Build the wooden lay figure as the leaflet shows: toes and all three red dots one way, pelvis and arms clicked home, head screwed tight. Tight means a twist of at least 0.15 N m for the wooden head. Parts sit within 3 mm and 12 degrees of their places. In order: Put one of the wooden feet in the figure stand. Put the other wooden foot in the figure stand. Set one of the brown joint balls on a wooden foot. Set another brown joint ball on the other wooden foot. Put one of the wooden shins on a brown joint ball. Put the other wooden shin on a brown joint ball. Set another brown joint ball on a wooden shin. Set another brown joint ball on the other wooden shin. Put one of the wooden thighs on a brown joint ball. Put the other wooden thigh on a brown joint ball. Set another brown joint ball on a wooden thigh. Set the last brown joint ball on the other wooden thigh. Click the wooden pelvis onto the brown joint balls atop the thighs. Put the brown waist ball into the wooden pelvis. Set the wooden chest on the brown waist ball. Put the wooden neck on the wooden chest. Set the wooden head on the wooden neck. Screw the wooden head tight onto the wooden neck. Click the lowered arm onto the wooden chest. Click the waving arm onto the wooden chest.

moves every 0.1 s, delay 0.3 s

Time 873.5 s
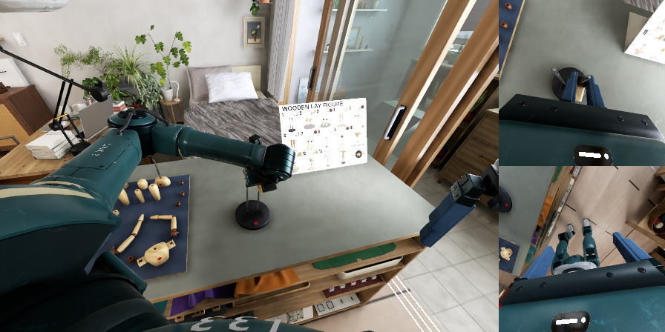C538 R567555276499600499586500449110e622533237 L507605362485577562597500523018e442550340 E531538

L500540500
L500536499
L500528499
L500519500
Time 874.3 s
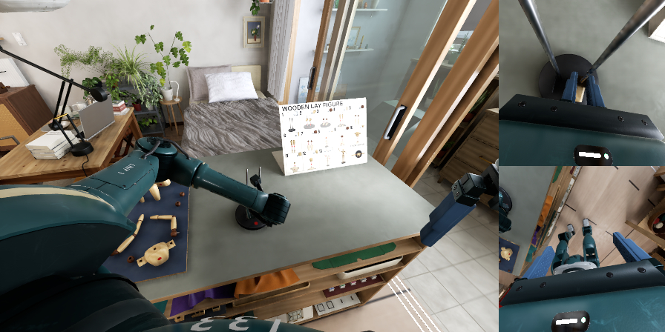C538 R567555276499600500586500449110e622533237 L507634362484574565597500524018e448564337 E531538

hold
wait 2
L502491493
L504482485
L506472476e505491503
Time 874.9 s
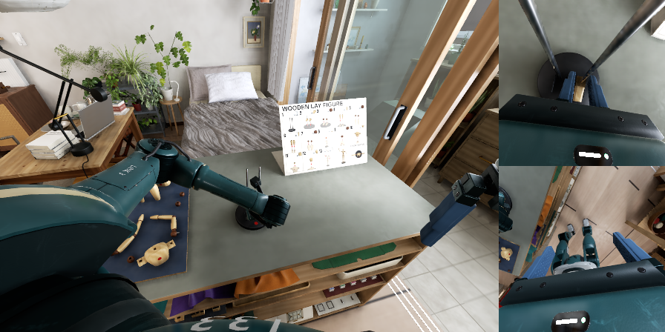C538 R567555276499600500586500449110e622533237 L507635362484574565597500524025e448565337 E531538

L505466471500500500509e508481506
L495461471499498500500e505468508
L482461476499495500500e497463507
L465469489498491500500e477469503
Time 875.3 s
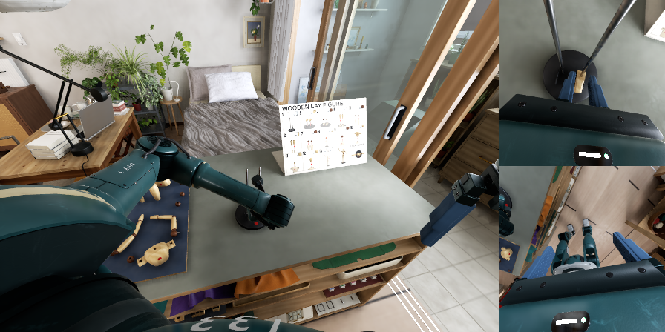C538 R567555276499600499586500449110e622533237 L509628356484574565597500524025e449563338 E531538

L452478502497489500500e459479497
L445484509497488500500e447484492
L444485511497488499500
L445486511497488499500
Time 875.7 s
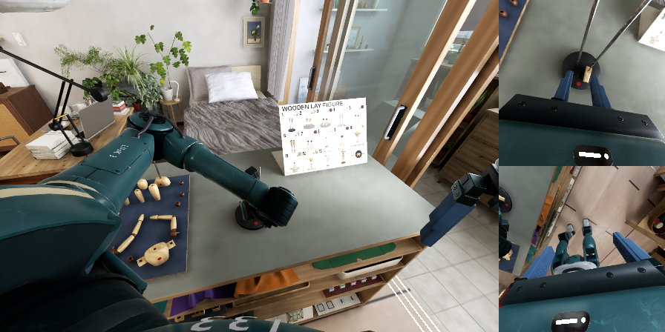C538 R567555276499600500586500449110e622533237 L502613347481575563596499529034e446549340 E531538

L446486511498488499500
L445487511498488499500
L445486512498489499500
L445486511498489499500
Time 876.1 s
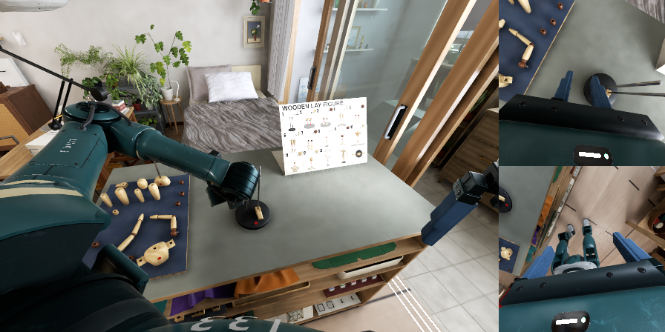C538 R567555276499600500586500449110e622532237 L479606351472578555589500545034e423543334 E531538

L446486511498488499500
L446486511498488499500
L446487511498489499500
L445489512498488499500
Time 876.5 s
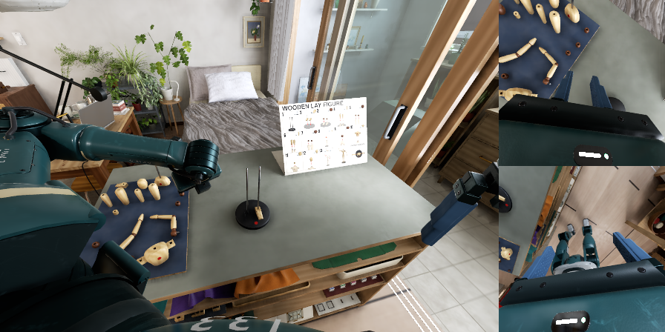C538 R567555276499600500586500449110e622533237 L456600355465581548580500559034e401542320 E531538

L446491514498488498500
L446496516498487498500
L447501517498487498500
L449506519498486498500
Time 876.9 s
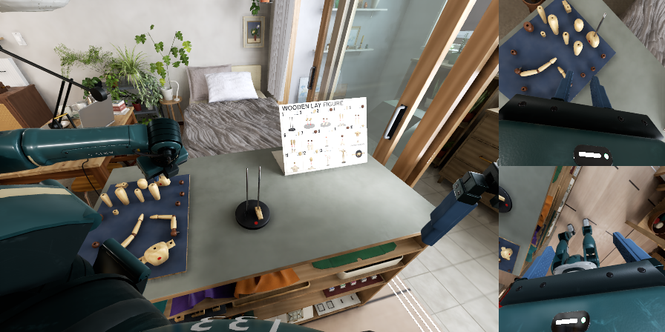C538 R567555276499600500586500449110e622533237 L433595360460583538569500572034e388542305 E531538

L451511521499486498500
L454518524499486497500
L457523525499487497500
L462528526499487497500
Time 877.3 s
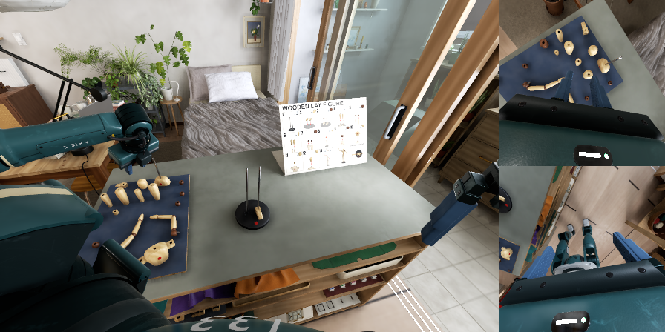C538 R567555276499600500586500449110e622533237 L410595367457586527554500584034e384542297 E531538

L466533527499487497500
L471537528499488498500
L474539528500488498500e524504535
L478540525500490498500e528505535
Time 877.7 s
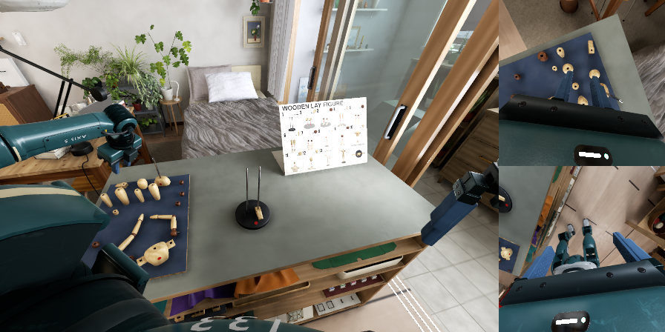C538 R567555276499600500586500449110e622533237 L392604378456588517536500593034e386542301 E531538

L482538521500492498500e531509534
L487531513
L491523507501499500500
L496513502
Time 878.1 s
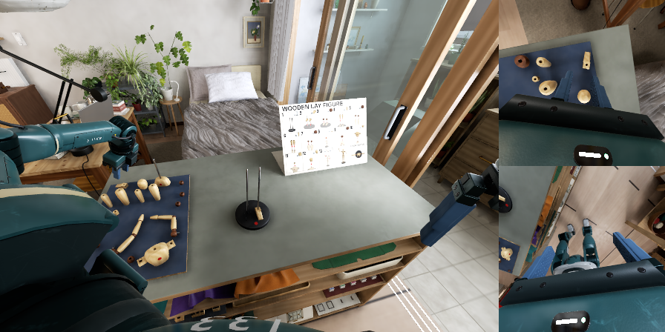C538 R567555276499600500586500449110e622533237 L380621389458590508519501598034e396544315 E531538

L500504501500500500500
hold
hold
L497506501500499500500
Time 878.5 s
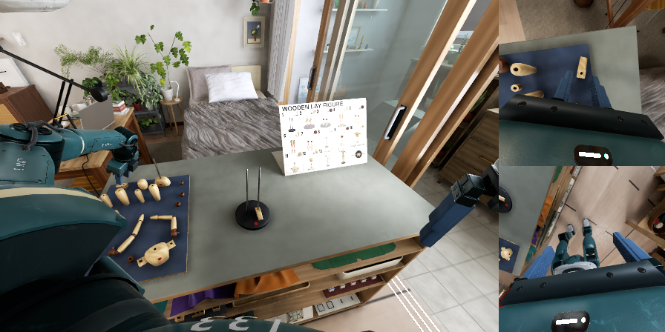C538 R567555276499600500586500449110e622533237 L375630393458591506515500599034e403548322 E531538

L495512501500498500500
L494514501
L494513501
L494513501
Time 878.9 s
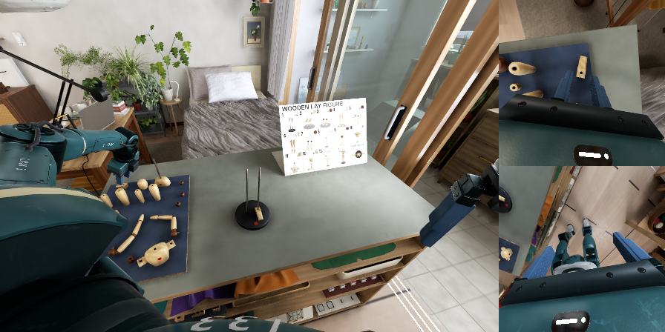C538 R567555276499600500586500449110e622533237 L375631393458591506514500599034e404549322 E531538

L495511501
L497507500
hold
hold
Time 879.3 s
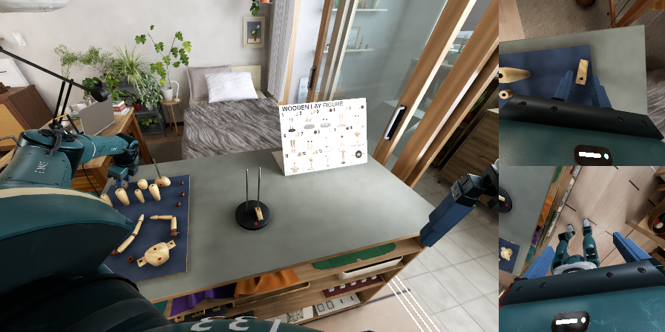C538 R567555276499600500586500449110e622533237 L372637393458591505513500599034e408553325 E531538

L500500500500499500482
hold
L501500501500500500500
hold
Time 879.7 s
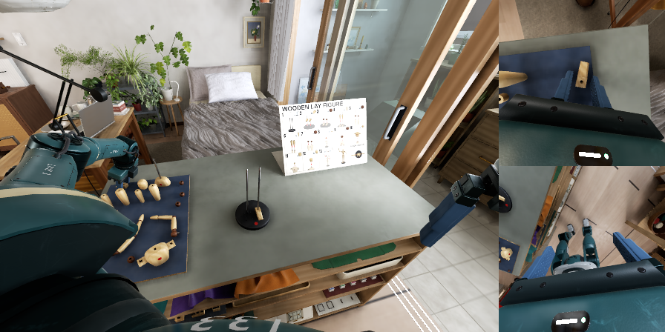C538 R567555276499600500586500449110e622533237 L371639393458591505513500599034e409554325 E531538

hold
L500500500
hold
hold
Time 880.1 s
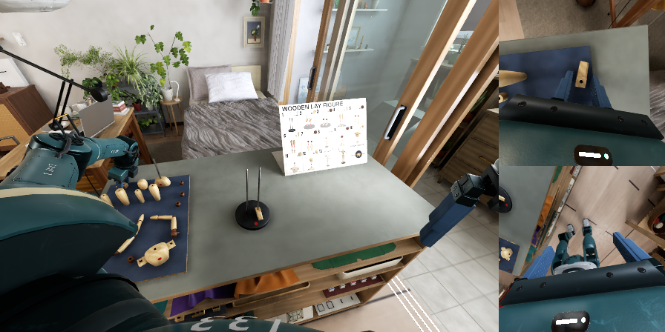C538 R567555276499600500586500449110e622533237 L371639393458591505512500599031e409555325 E531538

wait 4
L499500499
hold
hold
hold
L501489500500501500500
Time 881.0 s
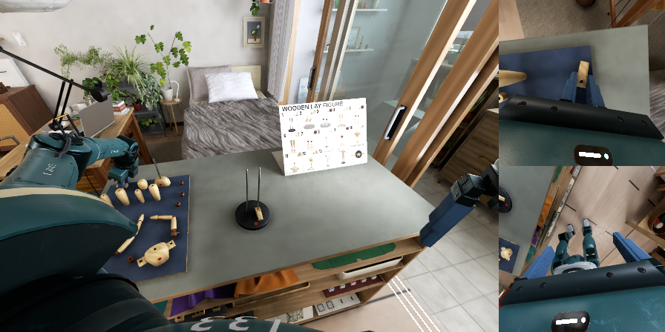C538 R567555276499600500586500449110e622533237 L371639393458591505512500599018e409555325 E531538

L502478500500503500500
L507474497500509500500
L513479494500515500500
L516484493500519500500
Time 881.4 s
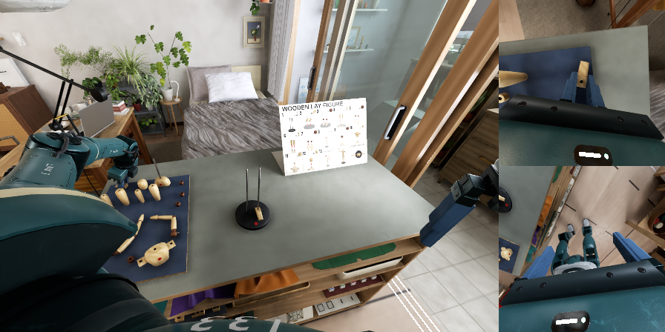C538 R567555276499600499586500449110e622533237 L372637393458591505513500599018e408553324 E531538

L517487493500520500500
L517488493500520500500
L517488493500519500500
L517489493500519500500
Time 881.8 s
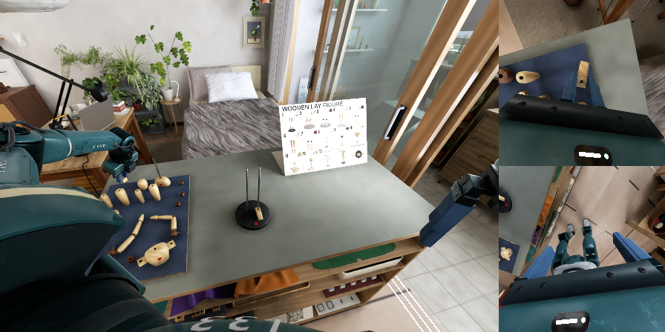C538 R567555276499600499586500449110e622533237 L376628391460591513532500595018e397545316 E531538

L518489493500520500500
L518489493499520500500
L518489493499520500500
L518490494500520500500e492500483
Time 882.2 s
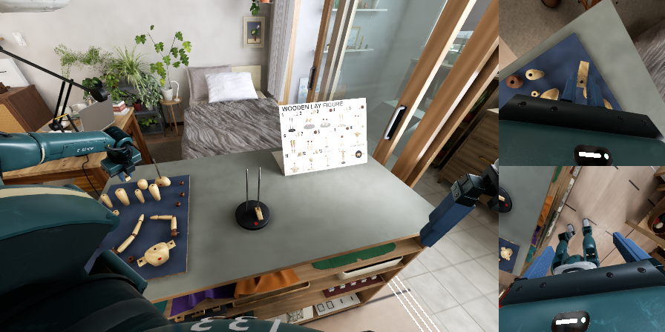C538 R567555276499600499586500449110e622533237 L384623388465590525558500582018e390543307 E531538

L518490494500519500500e492501483
L518490494500519500500e493501484
L519490493500520500500e494502486
L519490493500520500500e494501487
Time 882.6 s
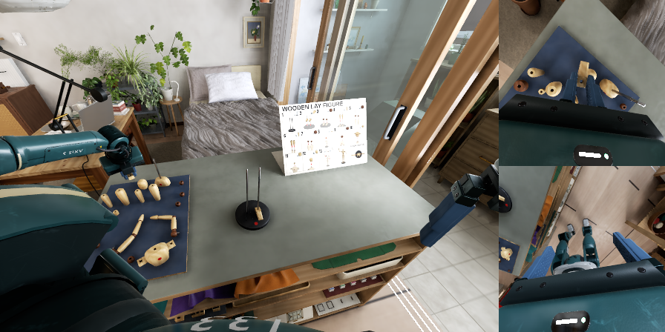C538 R567555276499600499586500449110e622533237 L391618385474591533579501561018e385542300 E531538

L519490493499520500500
L519490494499520500500
L520491494500519500500
L520491494500519499500
